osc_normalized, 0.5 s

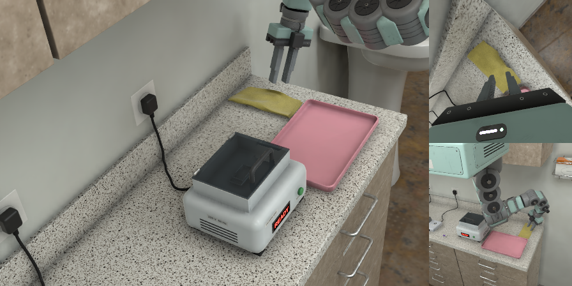R 562 -88 68, 10 32 -94, -51 -80 -32, 29. Base. Camera -100 1108 928, 48 -63 -62, -83 -54 -9

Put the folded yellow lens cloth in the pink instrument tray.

[-0.091, 0.076, 0.007, -0.116, 0.128, -0.540, 0.38, 0.000, 0.000, 0.000]
